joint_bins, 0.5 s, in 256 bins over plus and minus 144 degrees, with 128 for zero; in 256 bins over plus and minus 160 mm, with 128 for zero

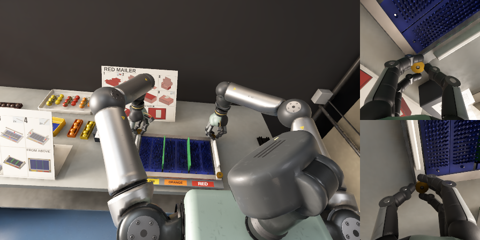R joints 109 3 -124 62 -73 36 63, 626 -68 45, -9 0 -100, 10 99 -1, 25, tips 0 -18 145, 23 4 143, 0 25 148, -23 3 142. L joints 115 27 -138 67 -70 37 86, 629 333 44, -10 1 -100, -77 63 8, 25, tips 0 17 145, 23 -2 142, 0 -25 148, -23 -2 142. Torso joints 672. Base. Camera -83 214 806, 73 -9 -68, -2 -99 11

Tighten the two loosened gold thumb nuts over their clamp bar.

134 128 126 132 129 132 125 76 128 121 128 128 141 129 128 133 127 128 140 129 130 128 128 129 126 129 128 76 128 136 128 128 115 130 128 123 127 128 115 130 127 128 128 128
